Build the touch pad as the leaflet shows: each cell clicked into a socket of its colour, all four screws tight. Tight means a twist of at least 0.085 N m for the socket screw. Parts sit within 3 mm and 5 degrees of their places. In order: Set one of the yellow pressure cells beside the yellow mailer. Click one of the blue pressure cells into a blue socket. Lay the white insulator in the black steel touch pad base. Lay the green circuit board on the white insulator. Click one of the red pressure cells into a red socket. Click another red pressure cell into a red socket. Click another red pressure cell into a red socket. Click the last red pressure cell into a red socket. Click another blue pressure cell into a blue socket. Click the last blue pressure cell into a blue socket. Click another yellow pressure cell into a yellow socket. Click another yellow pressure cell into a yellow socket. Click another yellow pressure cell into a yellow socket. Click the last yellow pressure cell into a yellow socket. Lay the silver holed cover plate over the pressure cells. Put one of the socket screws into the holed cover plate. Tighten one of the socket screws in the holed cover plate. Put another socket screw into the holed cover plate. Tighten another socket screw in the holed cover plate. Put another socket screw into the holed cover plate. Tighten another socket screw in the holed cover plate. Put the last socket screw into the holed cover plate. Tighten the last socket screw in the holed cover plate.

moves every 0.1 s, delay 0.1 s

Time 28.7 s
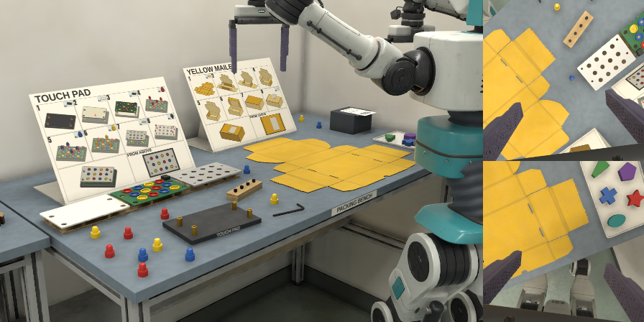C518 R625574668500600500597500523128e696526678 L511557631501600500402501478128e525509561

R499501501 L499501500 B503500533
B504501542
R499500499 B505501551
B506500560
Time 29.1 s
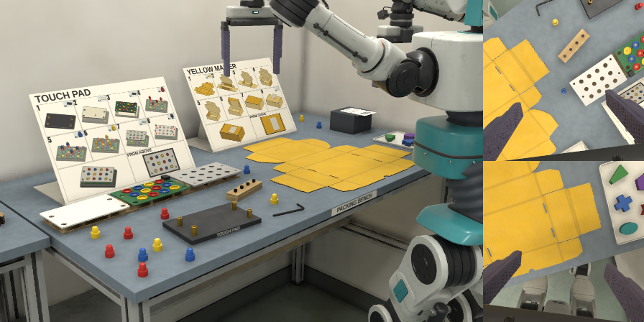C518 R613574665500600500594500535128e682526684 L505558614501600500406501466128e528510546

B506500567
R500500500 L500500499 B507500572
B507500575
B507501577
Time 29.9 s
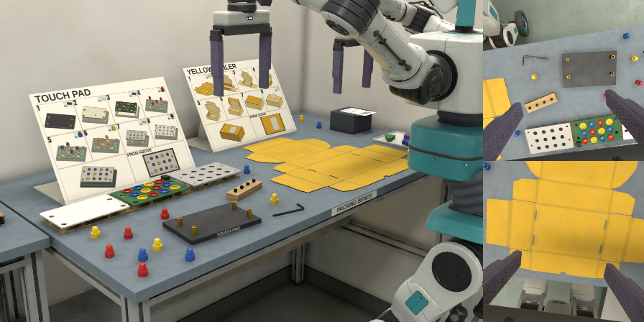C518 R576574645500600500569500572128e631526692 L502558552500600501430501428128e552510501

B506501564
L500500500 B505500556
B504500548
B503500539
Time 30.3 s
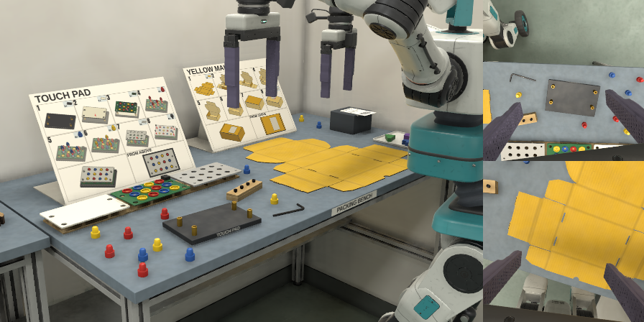C518 R565574633500600500555500583128e610526689 L508558528500600501444501417128e567510487

L500500501 B502500529
L499500501 B502500517
R501500501 L499500502 B501500507
hold
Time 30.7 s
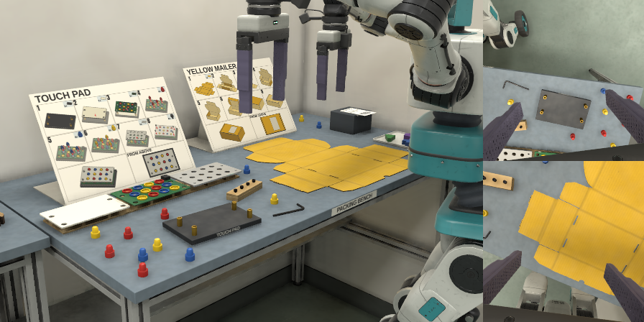C518 R562574628500600500550500587128e603526687 L511558521500600501449501414128e572509483

R500500501 B500500502
B500500504
B500500505
B501500506
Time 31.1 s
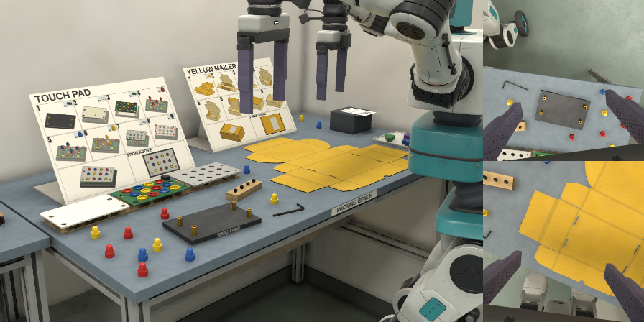C518 R562574628500600500549500587128e603527687 L512558519500600501450501413128e573509482

B501500508
L500500500 B501500510
B501500511
B501500512
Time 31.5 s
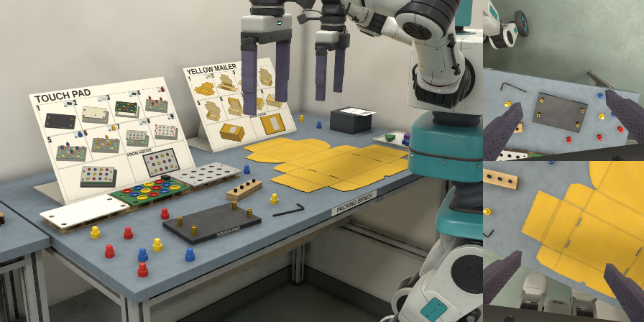C518 R560574626500600500547500588128e600527686 L513558516500600501452501412128e575509481

B501500513
B501500514
B501500515
B501500515
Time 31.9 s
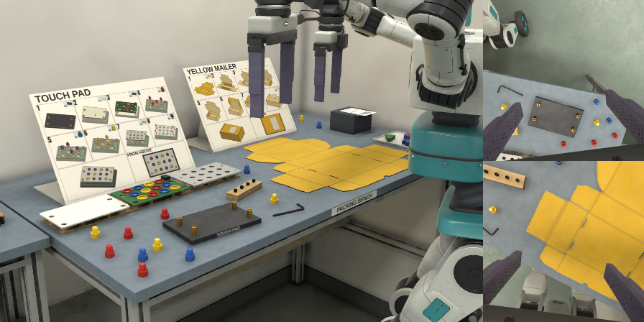C518 R558574622500600500543500590128e595527684 L516558511500600501456501410128e580509478

B502500516
B502500517
B502500517
B501500517
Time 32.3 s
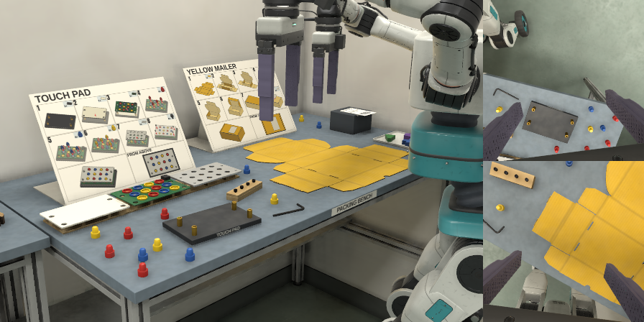C518 R556574619500600500539500592128e591526682 L519558505500600501460501408128e584509476

B501500517
B501500518
B502500518
B502500517
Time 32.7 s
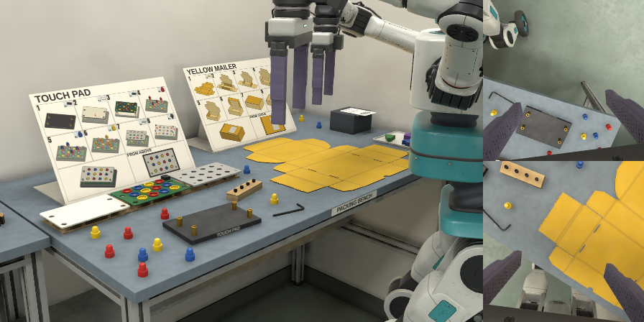C518 R554574614500600500533500594128e584527679 L524558498500600501466501406128e591509472

B501500516
B501500516
B501500515
B502500514
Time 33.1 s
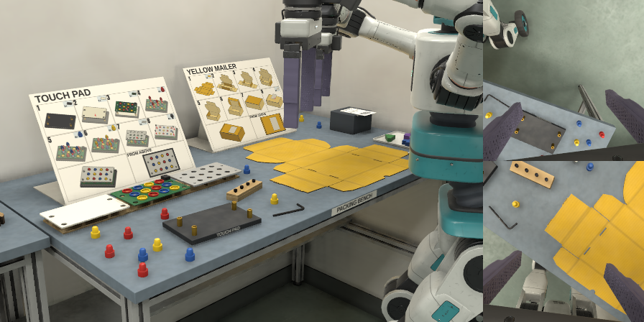C518 R552574609500600500529500596128e579526676 L528558492500600501471501404128e596509470

B501500514
B501500513
B501500512
B501500510
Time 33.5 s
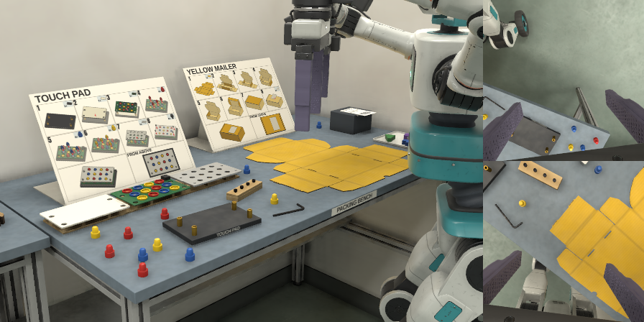C518 R551574606500600500525500597128e575526674 L531558488500600501474501403128e600509468

B501500509
B501500508
B500500506
B500500505
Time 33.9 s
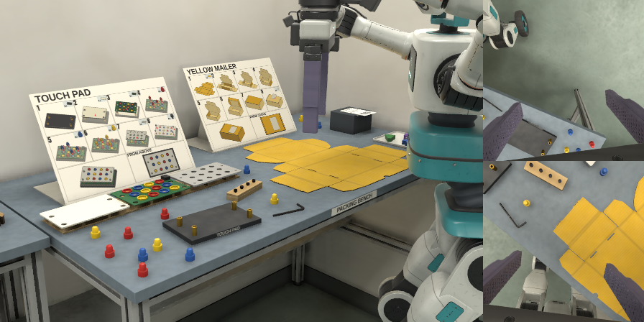C518 R550574604500600500522500597128e573527672 L533558486500600501477501403128e603509468

hold
B500500502
hold
hold
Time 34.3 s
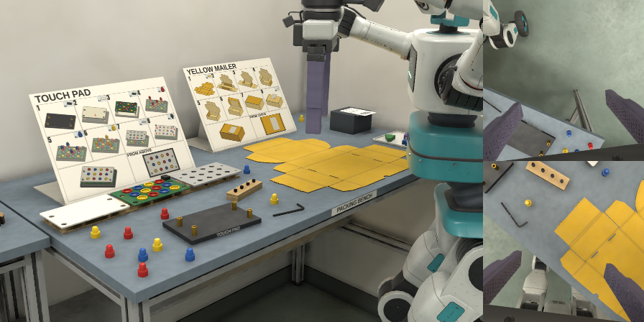C518 R550574603500600500522500598128e572527672 L534558485500600501477501403128e604509467

hold
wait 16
R499501505
R499502512500501500496e505495511
R497503523500502500500e512488521
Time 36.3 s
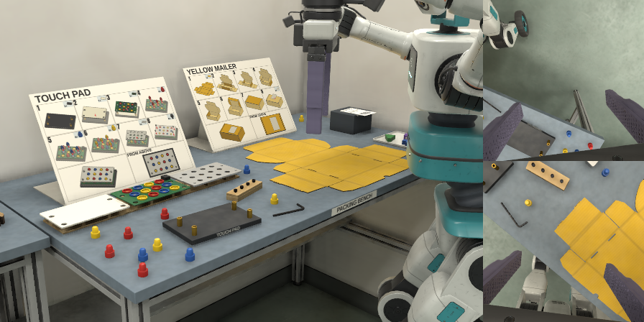C518 R550574605500600500522500598128e573526674 L534558485500600501477501403128e603509467

R496504532500503500491
R495506540500504500500e514502532
R495507544500504500486
R495506546500504500500
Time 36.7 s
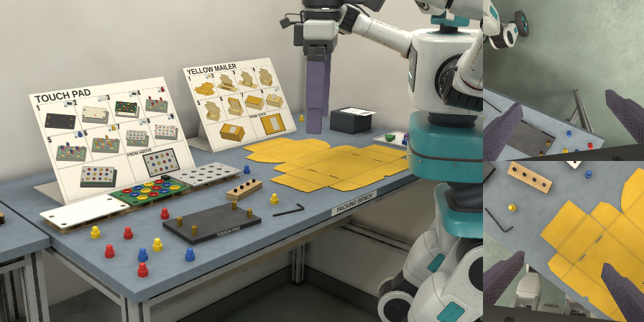C518 R548576617499600500526500597119e578525684 L534558485500600501477501403128e603509467

R495506547500504500496
R495507547501504500500
R495507546501504499495
R495507545501504499500
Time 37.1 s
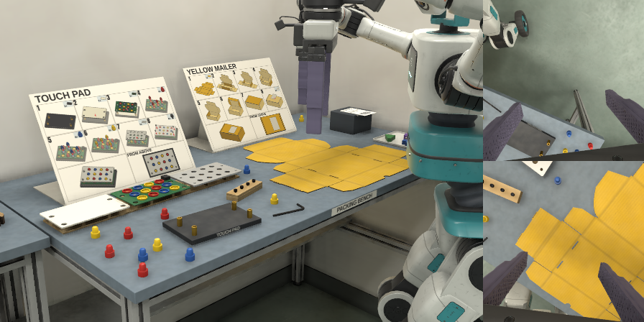C518 R546579638499600499532501595110e586529699 L534558485500600501477501403128e603509467

R495507545500504500496e522506523
R495507545500504500500
R495507546501504500495
R495507547501504500500
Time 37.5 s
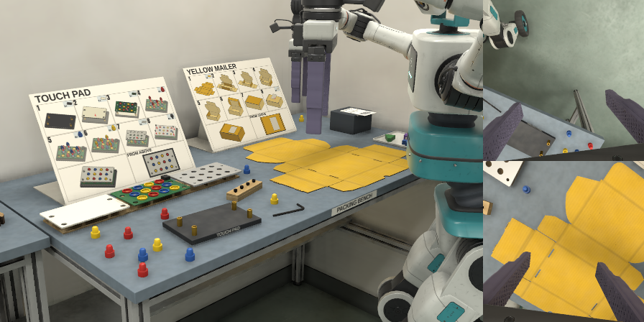C518 R544583660500600499538501592096e597534711 L534558485500600501477501403128e603509467

R495507548501504500496
R495507548501504500500
R495507547500504500495
R495506546500504500500
